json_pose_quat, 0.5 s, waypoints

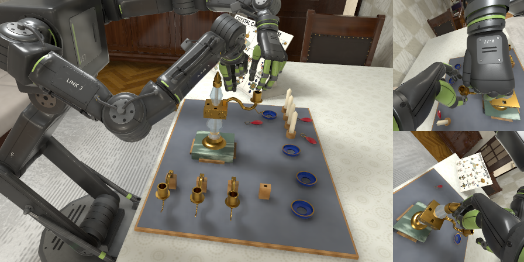R 535 -36 236, 17 6 -98, -4 100 5, 0, tips 16 51 121, 24 53 125, 5 41 120, -10 43 56, -22 42 51. L 608 -32 261, -20 -11 -97, -44 90 -1, 47, tips 15 -16 124, 24 -77 126, 6 -78 125, -10 -40 66, -21 -39 60. Base. Camera 549 -860 616, -11 83 -54, 99 14 1
{"right": {"position": [0.535, -0.036, 0.236], "rotation": [0.085, -0.019, 0.996, 0.028], "gripper": 0.000, "thumb": [0.016, 0.051, 0.121], "index": [0.024, 0.053, 0.125], "middle": [0.005, 0.041, 0.120], "ring": [-0.010, 0.043, 0.056], "little": [-0.022, 0.042, 0.051]}, "left": {"position": [0.608, -0.032, 0.261], "rotation": [0.111, 0.223, -0.968, 0.030], "gripper": 0.047, "thumb": [0.015, -0.016, 0.124], "index": [0.024, -0.077, 0.126], "middle": [0.006, -0.078, 0.125], "ring": [-0.010, -0.040, 0.066], "little": [-0.021, -0.039, 0.060]}, "base": [0.000, 0.000, 0.000]}

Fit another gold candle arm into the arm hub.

{"right": {"position": [0.545, -0.078, 0.246], "rotation": [0.079, 0.061, 0.995, 0.013], "gripper": 0.029, "thumb": [0.015, 0.023, 0.124], "index": [0.024, 0.069, 0.125], "middle": [0.006, 0.068, 0.125], "ring": [-0.010, 0.041, 0.063], "little": [-0.021, 0.039, 0.059]}, "left": {"position": [0.598, 0.002, 0.275], "rotation": [0.095, 0.250, -0.963, 0.025], "thumb": [0.015, -0.015, 0.124], "index": [0.024, -0.078, 0.125], "middle": [0.005, -0.077, 0.125]}}
